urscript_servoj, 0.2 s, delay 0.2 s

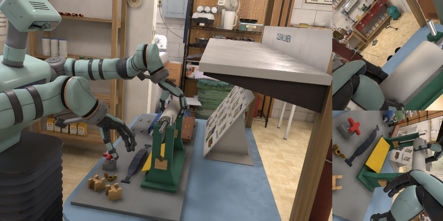R joints 78 86 -48 120 101 -62 -4, 549 -224 166, 48 -19 -86, 35 94 -1, 45, tips 13 10 104, 18 68 105, 3 68 105. L joints 106 34 -57 76 94 -108 96, 642 4 210, 0 -4 -100, -100 2 0, 36, tips 13 -11 104, 18 -60 105, 4 -60 106. Torso joints 156. Base. Camera 745 -881 504, -13 94 -30, 98 16 8
servoj([1.3627, 1.5006, -0.8386, 2.0936, 1.7541, -1.0897, -0.0620]) # right
rq_move(113) # right
set_thumb([0.013, 0.010, 0.104]) # right
set_index([0.018, 0.068, 0.105]) # right
set_middle([0.003, 0.068, 0.105]) # right
servoj([1.8497, 0.5868, -0.9938, 1.3346, 1.6369, -1.8877, 1.6738]) # left
rq_move(141) # left
set_thumb([0.013, -0.011, 0.104]) # left
set_index([0.018, -0.060, 0.105]) # left
set_middle([0.004, -0.060, 0.106]) # left
set_torso([0.156])
set_base([0.000, 0.000, 0.0000])

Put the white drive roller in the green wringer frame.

servoj([1.3619, 1.5019, -0.8384, 2.0954, 1.7534, -1.0888, -0.0613]) # right
rq_move(112) # right
set_thumb([0.013, 0.011, 0.104]) # right
servoj([1.7255, 0.6009, -1.0073, 1.4262, 1.5164, -1.7732, 1.6984]) # left
rq_move(188) # left
set_thumb([0.014, -0.041, 0.097]) # left
set_index([0.017, -0.040, 0.099]) # left
set_middle([0.004, -0.049, 0.101]) # left
set_base([0.000, 0.000, 0.0001])
